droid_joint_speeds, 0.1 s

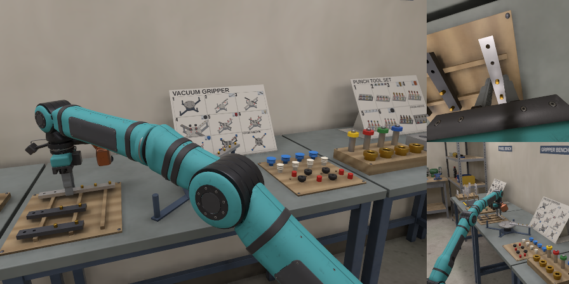R joints -37 47 38 0 95 131, 870 602 22, -1 0 -100, 100 -8 -1, 24. Camera -25 487 412, 89 -35 -30, -37 -93 -2

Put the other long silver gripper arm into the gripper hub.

[0.00, 0.01, -0.05, 0.00, 0.04, 0.00, 1.00]
